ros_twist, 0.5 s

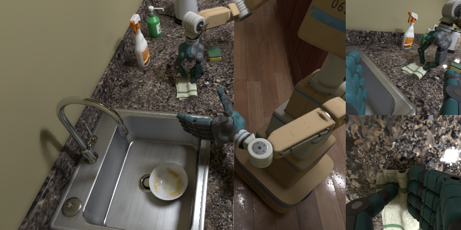R 440 -456 902, 7 -6 -100, -77 63 -9, 20, tips 0 -24 180, 43 21 183, 14 21 183, -14 21 183, -43 21 183. L 590 -168 992, 0 -99 -11, -97 -2 23, 156, tips 0 97 180, 43 -93 183, 14 -93 183, -14 -93 183, -43 -93 183. Camera 974 258 1650, -32 -56 -77, -81 58 -8

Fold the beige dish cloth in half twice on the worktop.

right_twist: {linear: {x: 0.001, y: 0.000, z: 0.010}, angular: {x: 0.00, y: 0.00, z: 0.00}}
right_gripper: {position: 0.020}
right_thumb: {thumb_x: 0.000, thumb_y: 0.000, thumb_z: 0.000}
right_index: {index_x: 0.000, index_y: 0.000, index_z: 0.000}
right_middle: {middle_x: 0.000, middle_y: 0.000, middle_z: 0.000}
right_ring: {ring_x: 0.000, ring_y: 0.000, ring_z: 0.000}
right_little: {little_x: 0.000, little_y: 0.000, little_z: 0.000}
left_twist: {linear: {x: 0.001, y: -0.001, z: -0.001}, angular: {x: 0.00, y: 0.00, z: 0.00}}
left_gripper: {position: 0.156}
left_thumb: {thumb_x: 0.000, thumb_y: 0.000, thumb_z: 0.000}
left_index: {index_x: 0.000, index_y: 0.000, index_z: 0.000}
left_middle: {middle_x: 0.000, middle_y: 0.000, middle_z: 0.000}
left_ring: {ring_x: 0.000, ring_y: 0.000, ring_z: 0.000}
left_little: {little_x: 0.000, little_y: 0.000, little_z: 0.000}
